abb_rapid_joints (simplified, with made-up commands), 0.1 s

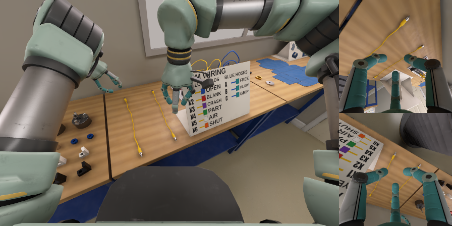R joints 121 17 -95 104 -94 106 119, 406 -23 242, 0 0 -100, -38 93 0, 40, tips 0 -28 147, 25 14 147, -24 14 147. L joints 118 -7 127 69 43 100 -68, 624 289 174, 18 -37 -91, 96 26 9, 45, tips 0 31 146, 27 -15 147, -26 -15 147. Torso joints 321. Base. Head 0 46. Camera 107 1 507, 69 0 -72, 0 -100 0
T_ROB_R: MoveAbsJ [121.3,17.4,-95.4,104.1,-93.8,105.8,118.8], v10, fine, tool0;
T_ROB_R: g_MoveTo 39.7;
T_ROB_R: Set_thumb [0.0,-27.9,146.7];
T_ROB_R: Set_index [24.6,14.2,146.7];
T_ROB_R: Set_middle [-23.8,13.5,146.6];
T_ROB_L: MoveAbsJ [118.3,-7.1,127.0,68.9,42.8,99.8,-68.0], v10, fine, tool0;
T_ROB_L: g_MoveTo 45.1;
T_ROB_L: Set_thumb [0.0,30.5,146.5];
T_ROB_L: Set_index [26.7,-15.1,146.8];
T_ROB_L: Set_middle [-26.3,-15.5,146.5];
Set_torso [321.3];
Set_base [0.0,0.0,0.0];
Set_head [0.1,45.8];

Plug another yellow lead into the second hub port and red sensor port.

T_ROB_R: MoveAbsJ [113.5,17.5,-98.2,109.2,-99.4,98.8,126.2], v400, fine, tool0;
T_ROB_R: g_MoveTo 39.2;
T_ROB_R: Set_thumb [0.0,-27.7,146.8];
T_ROB_R: Set_index [24.3,13.9,147.2];
T_ROB_R: Set_middle [-23.6,13.6,146.5];
T_ROB_L: MoveAbsJ [116.3,-7.4,127.4,70.5,45.6,97.3,-69.1], v100, fine, tool0;
T_ROB_L: g_MoveTo 44.8;
T_ROB_L: Set_thumb [0.0,30.0,146.4];
T_ROB_L: Set_index [26.8,-15.1,146.7];
T_ROB_L: Set_middle [-26.4,-15.6,146.5];
Set_base [0.0,-0.1,0.0];
